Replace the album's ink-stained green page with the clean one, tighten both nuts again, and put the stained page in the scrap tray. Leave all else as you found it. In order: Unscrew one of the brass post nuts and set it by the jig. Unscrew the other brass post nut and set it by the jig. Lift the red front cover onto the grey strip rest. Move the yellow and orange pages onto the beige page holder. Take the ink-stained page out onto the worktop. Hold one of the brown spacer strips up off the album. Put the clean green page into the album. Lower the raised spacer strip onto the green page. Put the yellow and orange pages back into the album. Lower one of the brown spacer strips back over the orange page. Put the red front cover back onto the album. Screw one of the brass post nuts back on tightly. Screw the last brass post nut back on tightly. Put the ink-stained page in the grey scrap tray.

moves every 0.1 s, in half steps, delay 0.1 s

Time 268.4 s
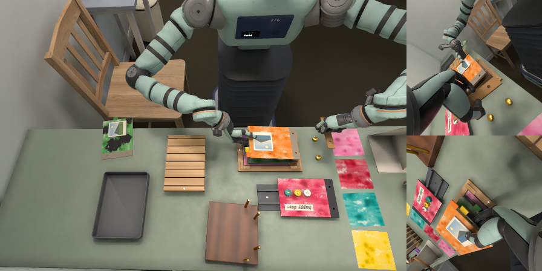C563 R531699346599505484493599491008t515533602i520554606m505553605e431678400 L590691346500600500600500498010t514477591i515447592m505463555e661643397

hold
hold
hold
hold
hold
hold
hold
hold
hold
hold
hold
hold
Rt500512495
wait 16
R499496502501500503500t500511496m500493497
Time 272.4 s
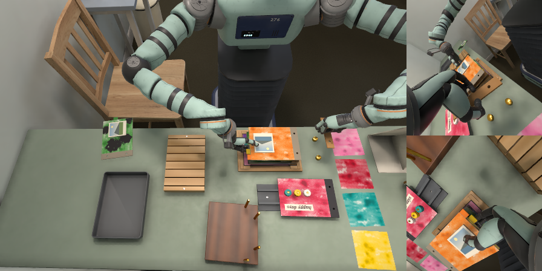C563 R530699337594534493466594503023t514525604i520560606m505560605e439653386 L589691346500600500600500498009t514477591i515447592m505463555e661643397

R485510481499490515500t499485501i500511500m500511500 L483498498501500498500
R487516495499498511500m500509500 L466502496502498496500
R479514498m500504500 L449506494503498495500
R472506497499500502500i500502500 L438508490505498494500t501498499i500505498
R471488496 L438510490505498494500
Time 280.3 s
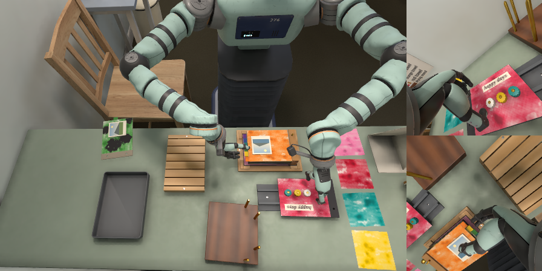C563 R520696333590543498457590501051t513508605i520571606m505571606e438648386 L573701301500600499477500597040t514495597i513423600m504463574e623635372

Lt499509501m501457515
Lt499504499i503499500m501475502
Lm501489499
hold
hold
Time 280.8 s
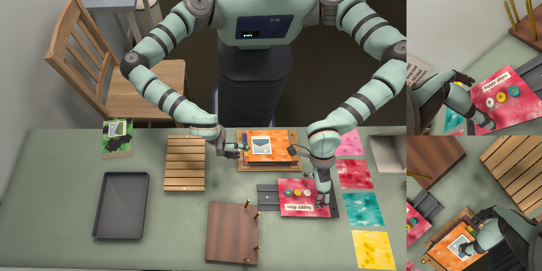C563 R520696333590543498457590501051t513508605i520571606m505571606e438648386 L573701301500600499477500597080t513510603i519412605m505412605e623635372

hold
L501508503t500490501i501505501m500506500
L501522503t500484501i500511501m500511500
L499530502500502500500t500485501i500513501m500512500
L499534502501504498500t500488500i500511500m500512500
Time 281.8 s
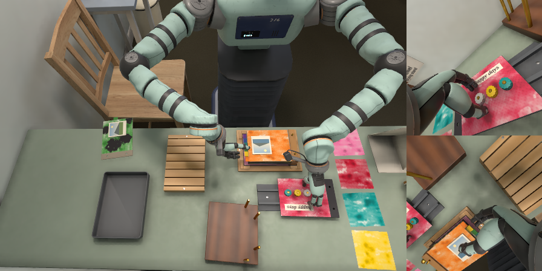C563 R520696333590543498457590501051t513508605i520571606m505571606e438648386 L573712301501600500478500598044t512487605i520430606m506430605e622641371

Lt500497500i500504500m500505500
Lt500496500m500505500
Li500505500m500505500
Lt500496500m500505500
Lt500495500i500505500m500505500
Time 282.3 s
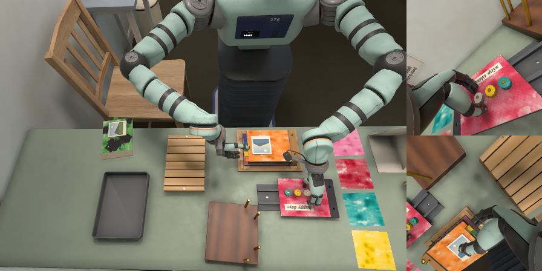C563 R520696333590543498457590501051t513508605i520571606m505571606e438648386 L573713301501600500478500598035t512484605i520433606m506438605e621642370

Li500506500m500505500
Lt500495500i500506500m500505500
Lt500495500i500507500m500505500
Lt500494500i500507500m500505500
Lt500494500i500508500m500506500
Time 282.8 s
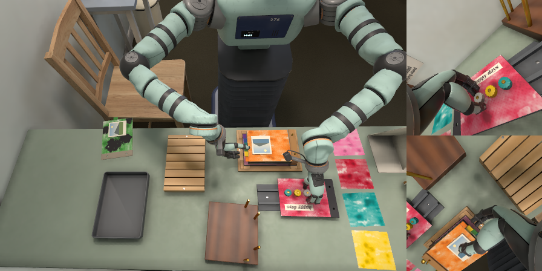C563 R520696333590543498457590501051t513508605i520571606m505571606e438648386 L573713301500600500478500598024t512479605i520440606m506445606e621642370

Lt500494499i500508499m500501499
Lt500499499i500509499m500500499
Li500508499
Lt501495499i500502499m500503499
Lt501489498i499502499m500504499
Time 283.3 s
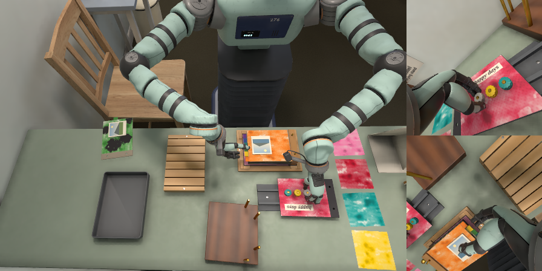C563 R520696333590543498457590501051t513508605i520571606m505571606e438649386 L573713301501600500478500598018t512478605i521449606m506446605e621642370

Lt501485496i499503498m499506498
Li499505498
Li499506498
Lt502488497m500506498
L502490501
L501480503
L500470504
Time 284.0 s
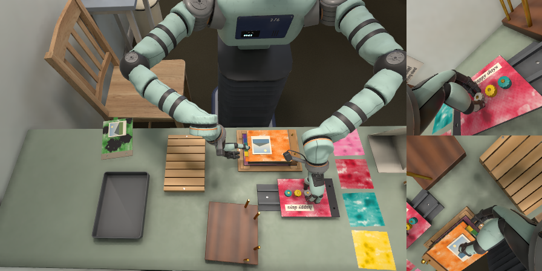C563 R520696332590543498457590501051t513508605i520571606m505571606e438649386 L573712301501600500479500598015t513476604i520448605m505447605e622641370

L499460506e496480500
L495446511e496470503
L489436517e499464506
L477440535
L467450555
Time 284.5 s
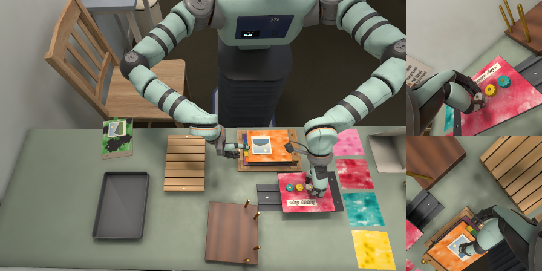C563 R520696333590543498457590501051t513508605i520571606m505571606e438648386 L571699304500600500478500598015t513476604i520448605m505447605e623634372

L460470574
L456488585
L453496591
L453498591502498501500t500489497
L457498584
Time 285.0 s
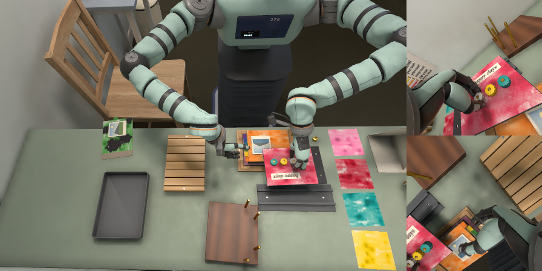C563 R520696333590543498457590501051t513508605i520571606m505571606e438648386 L559694325500600499478501598015t513476604i520448605m505447605e621625374

L462498575
L467500560
L472504546
L474508538
L477510531
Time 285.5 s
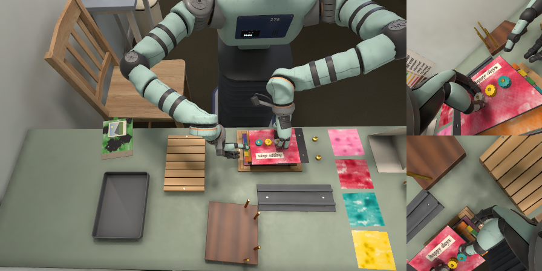C563 R520696333590543498457590501051t513508605i520571606m505571606e438648386 L550695342500600500478500597015t513475604i520448605m505447605e613620373

L482508522
R501496503 L488504514
L495500509
hold
hold
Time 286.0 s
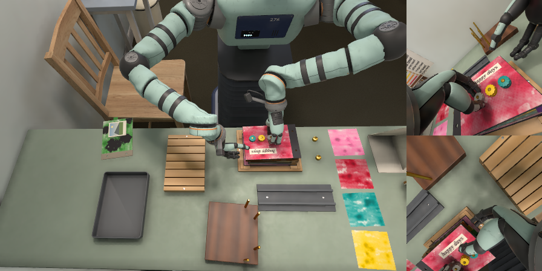C563 R520696333590543498457590501051t513508605i520571606m505571606e438648386 L546697346500600500478500597015t513475604i520448605m505447605e608620373

hold
hold
L504500500497504501500
L506502501495506502500
L504502502496504500500
hold
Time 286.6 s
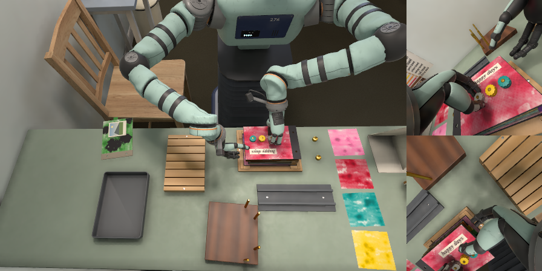C563 R520696333590543498457590501051t513508605i520571606m505571606e438648386 L546698346500600498480502598015t513475604i520448605m505447605e609621373

Lt500489497m500507497
hold
hold
L504500502499502502500
L504504502
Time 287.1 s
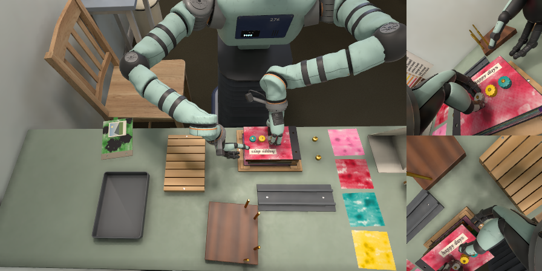C563 R520696333590543498457590501051t513508605i520571606m505571606e438648386 L546698345500600497481503598015t512476604i520448605m505447605e608621372

L502506501
L501508503501500503500
L501508503
L501506503
L501502503
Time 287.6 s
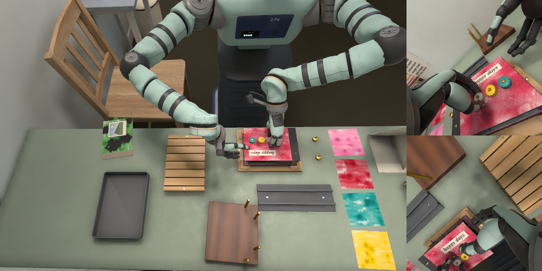C563 R520696333590543498457590501051t513508605i520571606m505571606e438648386 L546701345498600498482502598015t512476604i520448605m505447605e609623372

hold
hold
Lt500494499i499503499m500503499
Lt500501500i500501500m500501500
Li500499500m500499500
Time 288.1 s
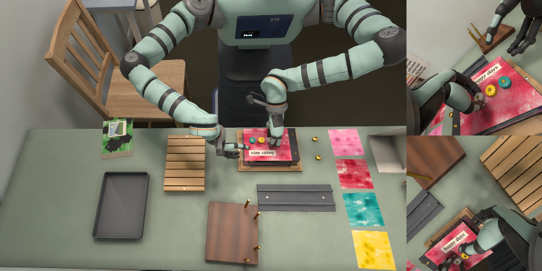C563 R520696333590543498457590501051t513508605i520571606m505571606e438648386 L546702345498600498482502598016t512476605i520448605m505447605e609623372

Lt500501500i500498500m500498500
Lt500501500i500497500m500497500
Lt500502500i500497500m500497500
Lt500508500i500491500m500492500
Lt500507500m500492500
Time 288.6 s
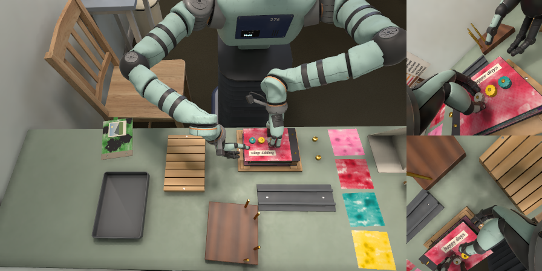C563 R520696333590543498457590501051t513508605i520571606m505571606e438648386 L546701345498600498482502598022t512479605i521444605m505443605e609623372

Lm500494500
hold
hold
Lt501500500
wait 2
L504490502
L504474502
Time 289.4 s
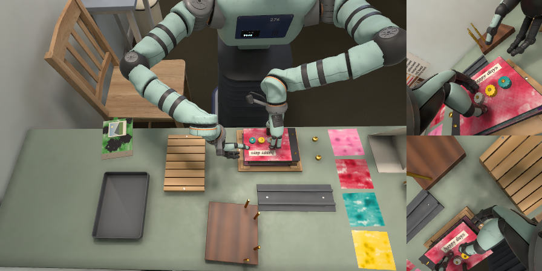C563 R520696333590543498457590501051t513508605i520571606m505571606e438648386 L546702345498600498482502598036t513485605i520437605m505436605e609623372

L507460504500504500500
L520452506500514500500
R504490505499504502500i500501500 L546460510500530500500t500499500i500501500m500501500
R510476507500510504500t500504500i500499500m500497500 L578478515501550498500e625510533
R523470507501512507500t500501500 L598494519501562498500t500497500i499501500e650524555
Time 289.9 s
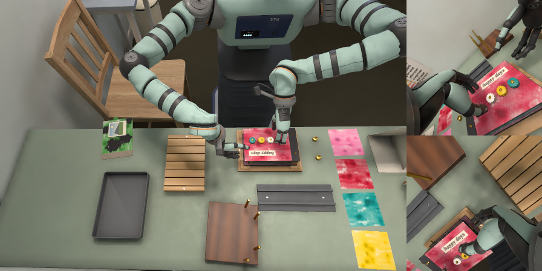C563 R520696333590543497457590501051t513508605i520571606m505571606e438648386 L551692346498600498493502600035t513485605i520437605m505436605e620619375

R540476509502514510500t500503500i500497500m500496500e531458480 L604500520501566498500t500493499i499503500m500503500
R554486510502514510500t500503500i500497500m500496500e552424473 L604502520504568497500t500498500i500501500m500501500
R556496509502512510500i500496500e569400475 L603502519504570497500t500495499i500503499m500503499
R551502506502512510500t500504500i500496500m500497500e583398480 L592514518500562500500t500501500i500501500m500502500
R549502505502512510500t500503499i500498499m500498499e592412482 L574534513500550500500
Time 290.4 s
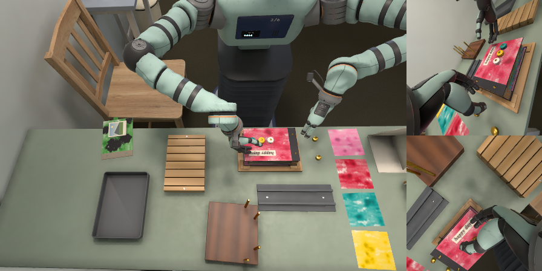C563 R531692334585550487450586508043t513512605i520568606m505566606e448631382 L579693351500600500554500584028t513480604i520440605m505439605e657624397

R544502502502510510500t500501500i500498500m500498500e587436489 L550552508501532498500
R533502501501508507500t500503499i500497499m500497499e568456495 L526564502500514500500
R519500503500504504500t500508499i500494499m500495499e545478496 L508560502500504500500
Rt500502500i500499500m500499500e521492498 L501540503
R498496504t500498501m500502501 L498518504
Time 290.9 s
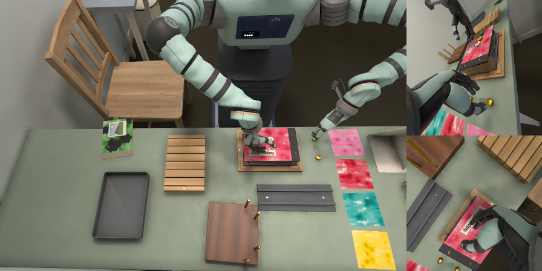C563 R541693334580556481445583513033t513517604i520563605m505562605e467614380 L591707353500600500574501568028t513481604i520440605m505441605e664631404

Rt500496501m500503501 L498504504
hold
hold
hold
R499498502
hold
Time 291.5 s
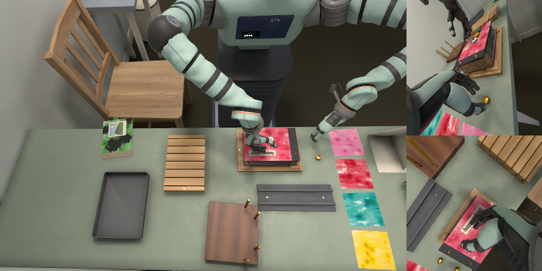C563 R541693334580557481445582513036t513515605i520563605m505564605e468614380 L591710353500600499573500568028t513481604i520440605m505441605e664632404

L496496503
L497496501
L497496501
hold
hold
R496504503500502500500 L499508502
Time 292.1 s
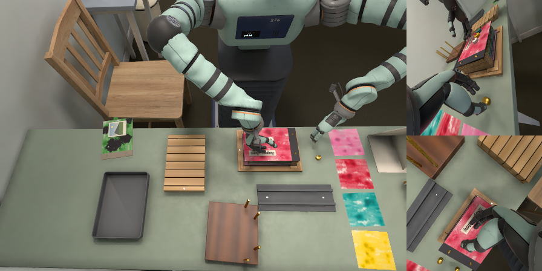C563 R541693334580557481445582513036t513515605i520563605m505564605e468614380 L591710353500600499573501568028t513481604i520440605m505441605e664632403

R495512502 L499518502
R496516500 L499520502
R497514501 L499520502t500498500i500503500m500503500
R496510503 L499518502t500496500i500505500m500505500
R496506503 L498514504i500505500m500505500
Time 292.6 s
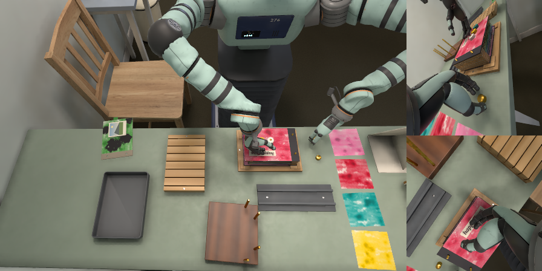C563 R541697334580557480445582514035t513515605i520563605m505563605e468615379 L591715353500600499573501568026t513480604i520442605m505442605e664635402

L498506504t500496500i500505500m500505500
Lt500496500i500505500m500505500
Rm500505501 Li500505500m500505500
Rm500506501 Lt500497500i500506500m500505500
Rm500507501 Lt500501500i500506500m500500499
